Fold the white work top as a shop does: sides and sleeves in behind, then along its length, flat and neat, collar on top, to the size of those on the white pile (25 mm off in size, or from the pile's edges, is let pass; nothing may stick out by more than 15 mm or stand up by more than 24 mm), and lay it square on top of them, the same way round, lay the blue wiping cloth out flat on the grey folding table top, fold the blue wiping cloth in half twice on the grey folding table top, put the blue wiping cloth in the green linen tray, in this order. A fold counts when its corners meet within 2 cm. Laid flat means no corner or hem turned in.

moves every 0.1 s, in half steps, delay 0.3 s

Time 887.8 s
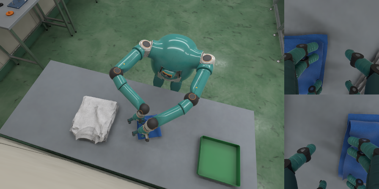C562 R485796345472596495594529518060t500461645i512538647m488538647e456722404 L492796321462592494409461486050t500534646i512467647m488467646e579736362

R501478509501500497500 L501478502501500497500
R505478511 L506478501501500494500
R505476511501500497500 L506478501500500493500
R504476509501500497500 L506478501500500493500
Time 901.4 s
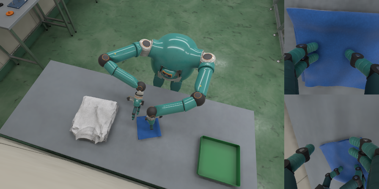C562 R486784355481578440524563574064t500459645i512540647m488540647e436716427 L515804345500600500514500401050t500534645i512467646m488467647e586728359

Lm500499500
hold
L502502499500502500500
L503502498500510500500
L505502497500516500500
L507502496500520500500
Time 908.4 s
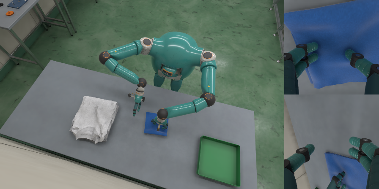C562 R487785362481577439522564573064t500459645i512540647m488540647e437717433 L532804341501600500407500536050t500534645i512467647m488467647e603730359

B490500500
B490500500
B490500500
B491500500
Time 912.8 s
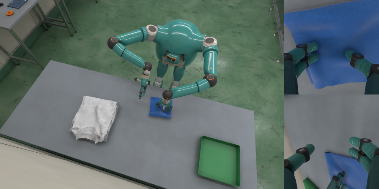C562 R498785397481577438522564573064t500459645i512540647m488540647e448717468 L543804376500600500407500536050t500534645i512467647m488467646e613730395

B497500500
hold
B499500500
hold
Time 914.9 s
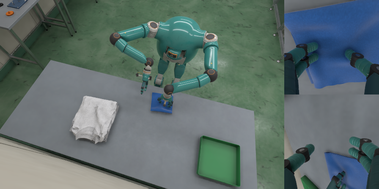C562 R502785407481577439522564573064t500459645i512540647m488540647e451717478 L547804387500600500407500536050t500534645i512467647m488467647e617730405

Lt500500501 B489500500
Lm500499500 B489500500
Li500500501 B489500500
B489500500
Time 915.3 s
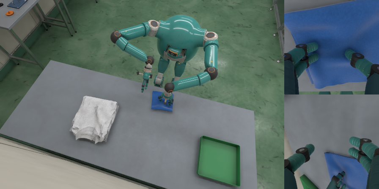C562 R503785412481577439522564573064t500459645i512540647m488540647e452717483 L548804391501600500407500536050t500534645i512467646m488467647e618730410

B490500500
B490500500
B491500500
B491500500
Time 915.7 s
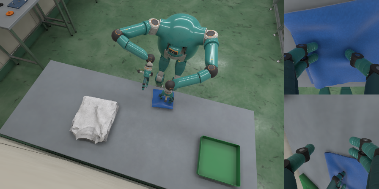C562 R504785416481577439522564573064t500459645i512540647m488540647e454717487 L549804396500600500407500536050t500534646i512467647m488467647e619730414

Lt500500499 B491500500
B492500500
B493500500
B494500500
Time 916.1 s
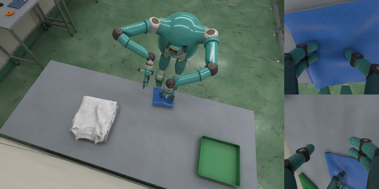C562 R505785420481577439522564573064t500459645i512540647m488540647e455717491 L550804400500600500407500536050t500534646i512467647m488467647e621730418

Lt500500501 B494500500
B495500500
B496500500
B497500500
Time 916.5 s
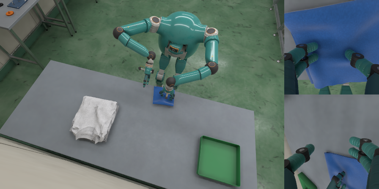C562 R506785423481577439522564573064t500459645i512540647m488540647e456717494 L551804402500600500407500536050t500534645i512467647m488467647e622730421

hold
hold
Li500500499
Lt500501499
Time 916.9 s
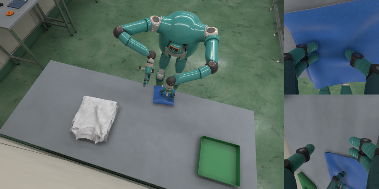C562 R507785425481577439522564573064t500459645i512540647m488540647e456717496 L552804404500600500407500536050t500534646i512467647m488467647e622730423

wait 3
R511504505 L500500500i500501501
R524510510498500501500 Lt500500501
R541516518496500501500
R550522524496500501500
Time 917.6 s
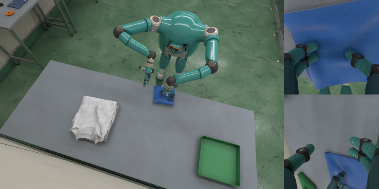C562 R507785425481577439522564573064t500459645i512540647m488540647e456717496 L552804404500600500407500536050t500534645i512467646m488467646e622730423

R553526525497500502500 Lm500499501
R551526521497500502500
R547528516e533526456
R545530513497500499500
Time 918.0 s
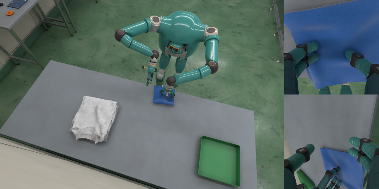C562 R515788428481575437522566572064t500459645i512540647m488540647e459720490 L552804404500600500407500536050t500534646i512467647m488467646e622730423

R544530511496500501500 Lm500499500
R542530513
R536530507498500501500
R530528502497500502500 L500500500500502500500i500499500
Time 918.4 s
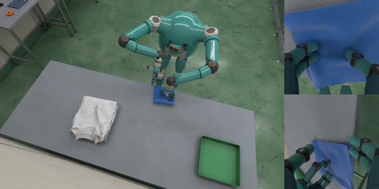C562 R525794432480573435521568570064t500459645i512540647m488540647e466727481 L552804404500600500407500536050t500534646i512467647m488467647e622730423

R525528498e529522478 L501500502500504500500i500499500
R521526495 L499502503500504500500i500499500
R520526494497500499500 Li500501500
R520526494 L501502502500504500500i500501500
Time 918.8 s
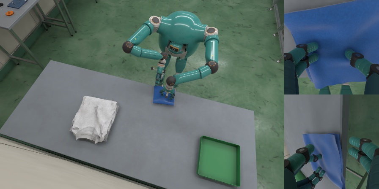C562 R533800434479572433520570569064t500459645i512540647m488540647e474735474 L552804404501600500407500536050t500534646i512467647m488467647e622730423

R512516492 L503500505500506500500
R506506494 L504500507500506500500
R501504494 L503500505500506500500
R501502494 L503502505500506500500
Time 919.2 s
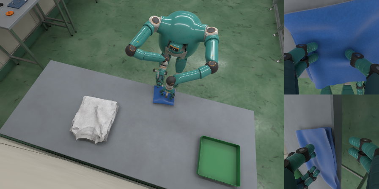C562 R537806432479571432521571568064t500459645i512540647m488540647e479739471 L552804405501600500408501539050t500534646i512467647m488467647e622730423

R500502493 L503502508500506500500
R500502493 L504500507500506500500
R500502493 L504500507500506500500m500500499
R498502494 L504502507500506500500
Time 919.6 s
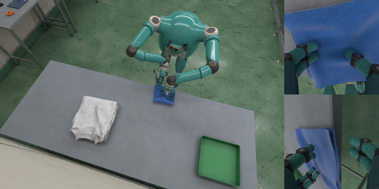C562 R538807431479571432521571568064t500459645i512540647m488540647e480740471 L553804406501600500410501543050t500534646i512467647m488467647e623730423

R499502496 L503502505500506500500
R499500496 L503500505500506500500
R501500494 L503500505500506500500m500500501
L502502503
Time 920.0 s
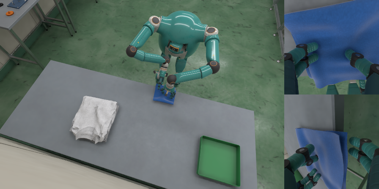C562 R538807430479571432521571568064t500459645i512540647m488540647e480740471 L553804407501600500412501547050t500534646i512467647m488467646e625729422

L501502502
hold
hold
Lt500500499i500499500
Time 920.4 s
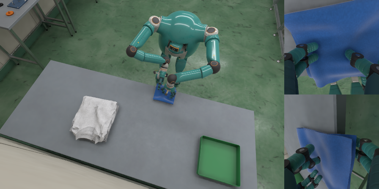C562 R538807429479571432521571568064t500459645i512540647m488540647e480740471 L554804408500600500414501550050t500534646i512467647m488467647e625729422

hold
R499500498t500501500e497512495 Le504510492
R498502494t500504500i500497500m500497500
R494500492t500503500 Lt500500501
R496490491t500503500
R498494501t500506499i500495499m500495499
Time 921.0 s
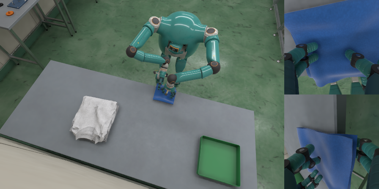C562 R538808429480571433521570568064t500459645i512540647m488540647e479741470 L554804408501600500414501550050t500534645i512467646m488467647e626730422

R501492504t500501500i500499500m500499500 Li500501500
R501492504t500504500i500497500m500497500 Li500501500
R502494503i500497500m500497500 L501502502i500501500
R502494503t500502500i500498500m500498500 Li500499500
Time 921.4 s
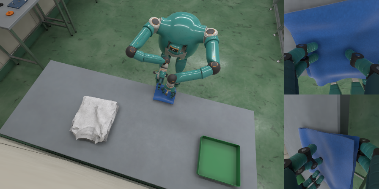C562 R538806428479571432521571568054t500465645i512536646m488536646e479741470 L554804408501600500414501550050t500534646i512467647m488467647e626730421

R502494503t500505499i500495499m500495499 Li500499500m500499500
R501496504t500505500i500495500m500495500 L499500503
R501498504 Lt500500499
Rt500504501i500496501m500496501 L501502502i500501500m500500499
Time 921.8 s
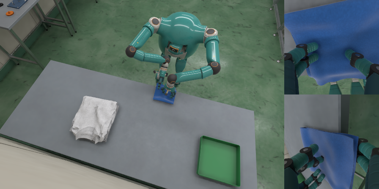C562 R538805429479571432521571568050t500467645i512534646m488534646e479740470 L554804409501600500414501550050t500534646i512467647m488467647e626730421

R502498503t500504500i500496500m500496500 L501502502i500501500
R501500504t500505500i500495500m500495500
R501500504t500504500i500495500m500495500 L501500502
Rt500503500i500495500m500495500 L501500502t500500501m500500501
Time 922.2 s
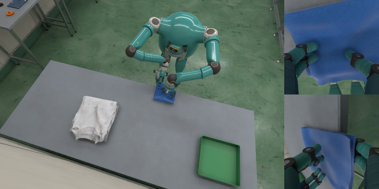C562 R538804429479571432521571568039t500473646i512528647m488529647e478740470 L554804409501600500414501550050t500534645i512467647m488467646e626730421

R501500502i500499500m500499500
Rt500505498i500497499m500497499
Rt500502500i500499500m500499500
Rt500504499i500496499m500496499
Rt500506498i500494499m500494499
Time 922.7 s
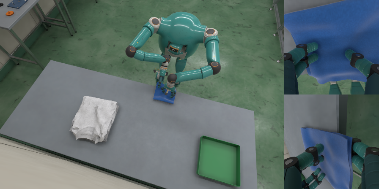C562 R538804430479571432521571568028t500477645i512523646m488523647e479740470 L554804409501600500414501550050t500534645i512467647m488467647e626730421

Rt500500501i500497501m500497501
R501502502t500500501i500500501m500500501
R502502503t500499502i500499501m500499501
R501504504t500501500i500499500m500498500
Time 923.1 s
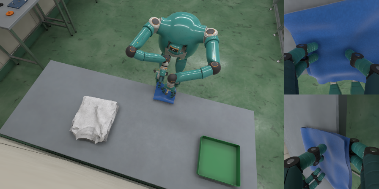C562 R538804430479571432521571568018t500484644i512518645m488519646e479740470 L554804409501600500414501550050t500534646i512467647m488467647e626730421

R501504504t500505499i500495499m500495499
R501504504t500501500i500499500m500499500
R503502505t500503499i500497499m500497499
R503504505t500502500i500498500m500497500 Lt500500499
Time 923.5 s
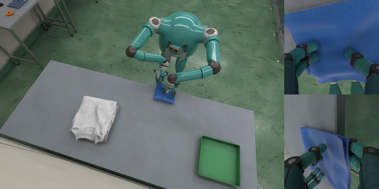C562 R538805431479571432521571568018t500483645i512518647m488518647e479741470 L554804409501600500414501550050t500534646i512467647m488467647e626730421

R501504504t500503500i500496500m500496500
R499502503t500503501m500496501
Rt500499500i500500501m500499500
Rt500504499i500497499m500496499 Lt500500501
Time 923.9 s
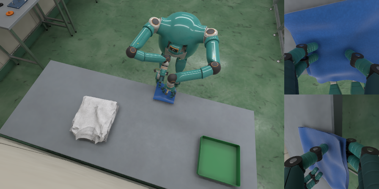C562 R539805432479571432521571568011t500486645i512514646m488514646e479742470 L554804409501600500414501550050t500534645i512467647m488467647e626730421

Rt500508497i500493498m500493497
R501502502t500509496i500492497m500493497 Lm500499499
Rt500507497
Rt500507497m500495498
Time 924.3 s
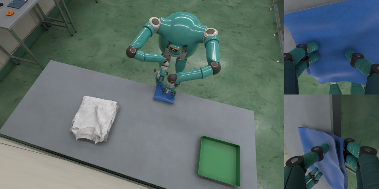C562 R539805432479571432521571568005t500489645i512512646m488511646e479742470 L554804409501600500414501550050t500534645i512467647m488467647e626730421

Lm500500501
hold
L500500500
L503492501501498502500t500500499
L504482499501494504500t500501499i500499500m500499500
L507470500497488507500t500501500
L510464501496484508500t500501500i500498500
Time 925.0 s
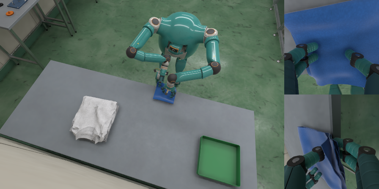C562 R539806432479571432521571568002t500490644i512510645m488509645e479742470 L554804409501600500414501550050t500534646i512467647m488467647e626730421

L514466503495478511500
L517474503496472515500t500501500i500498500m500499500
L518480505496468515500
L518484505494466516500t500502500i500498500m500498500
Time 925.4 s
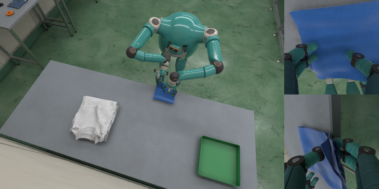C562 R539806432479571432521571568002t500490644i512510645m488509645e479742470 L556798409496600498410497543052t500535645i512466647m488466647e631727421

L518484505494466516500i500499500
L519486507494466516500t500502500i500498500m500498500
L519486507494468516500i500499500
L516486506494468516500t500502500i500498500m500498500
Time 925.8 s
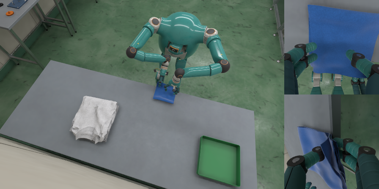C562 R539806432479571432521571568002t500490644i512510645m488509645e479742470 L559793410486599492403488522054t500536645i512465647m488465647e641724421

L516488506494466516500
L516490509495466518500t500502500i500498500m500498500
L514492510495466518500
L513496513494466516500t500502500i500497500m500497500
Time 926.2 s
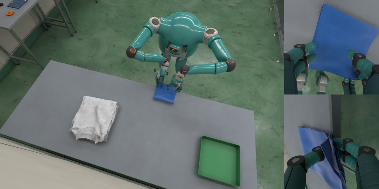C562 R539806432479571432521571568002t500490644i512510645m488509645e479742470 L563790411477596482403477499058t500538645i512463647m488463647e650723422

L511500517494468516500i500498500m500498500e512502504
L508504519494468516500t500503500i500497500m500497500
L508506519494466516500
L506508520494466516500t500503500i500497500m500497500
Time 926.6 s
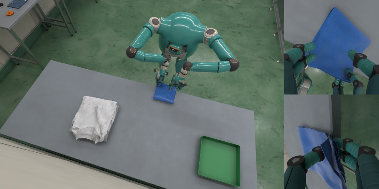C562 R539806432479571432521571568002t500490644i512510645m488509645e479742470 L566788413471591472410464476061t500540645i512461646m488461647e656724423

L506508520494466516500
L506508520494466516500t500503500i500497500m500497500
L506506520492466517500
L506508520494466516500t500503500i500497500m500497500
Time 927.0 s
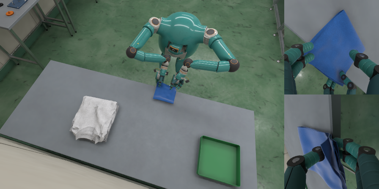C562 R539806432479571432521571568002t500490644i512510645m488509645e479742470 L568789417469586460423452457067t500543645i512459646m488459647e657726423

L505512521494466516500i500498500e472530495
L505518521494468516500
L502526521494468516500
L499532520494466516500
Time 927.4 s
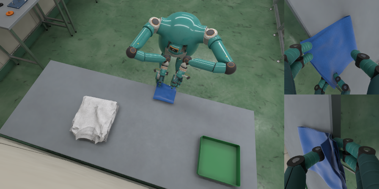C562 R539806432479571432521571568002t500490644i512510645m488509645e479742470 L569791421470580448443441443073t500545645i512456647m488456647e654733422

L495534518494466516500e450554500
L495536513495470513500e451538502
L494534509496482508500e462512501
L494532502e476492500
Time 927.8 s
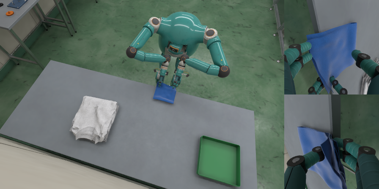C562 R539806432479571432521571568002t500490644i512510645m488509645e479742470 L570795425475574438466433434075t500547645i512455646m488455647e647742422

L494530494e484488498
L494526492
L494518487e499496498
L494514484
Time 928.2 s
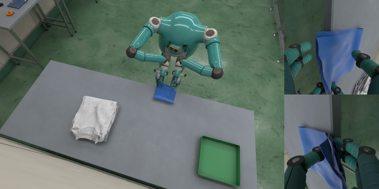C562 R539806432479571432521571568002t500490644i512510645m488509645e480742470 L568803427479570432480429433075t500547645i512455646m488455647e638746422

L494506480
L495502479
L493500478
L493502478
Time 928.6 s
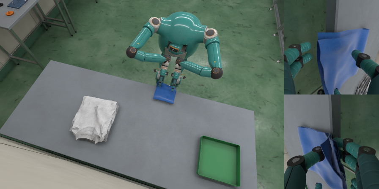C562 R539806432479571432521571568002t500490644i512510645m488509645e480742470 L567807424479570432480429432075t500547645i512455646m488455647e637746422

L493502483
L497500488
hold
hold
